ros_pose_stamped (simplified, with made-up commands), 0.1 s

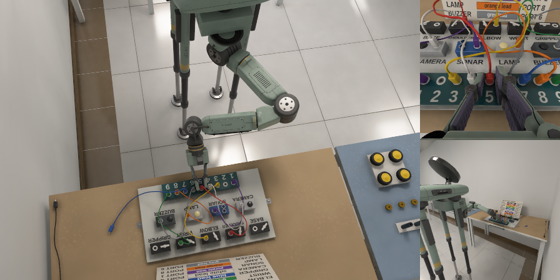R 706 -204 66, 76 -3 -65, -4 -100 0, 20. Base. Camera 1126 -355 1533, -38 15 -92, 24 97 6
pose: {position: {x: 0.7064, y: -0.2042, z: 0.0661}, orientation: {x: 0.908, y: -0.018, z: 0.419, w: 0.010}}
gripper: {position: 0.0203}
base: {forward: 0.0000, left: 0.0000, turn_left: 0.000}

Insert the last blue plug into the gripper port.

pose: {position: {x: 0.7058, y: -0.2042, z: 0.0679}, orientation: {x: 0.909, y: -0.018, z: 0.416, w: 0.009}}
gripper: {position: 0.0280}
base: {forward: 0.0000, left: -0.0001, turn_left: 0.000}
